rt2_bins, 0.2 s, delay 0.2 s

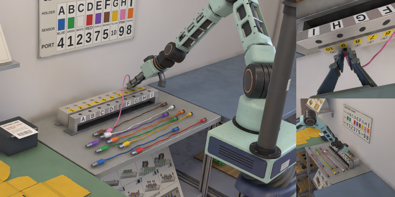R 692 -139 87, 71 2 -70, -1 100 1, 12. Base. Camera -614 1305 855, 59 -70 -39, -74 -67 9

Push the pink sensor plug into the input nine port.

0 128 128 128 128 128 128 254 128 128 128
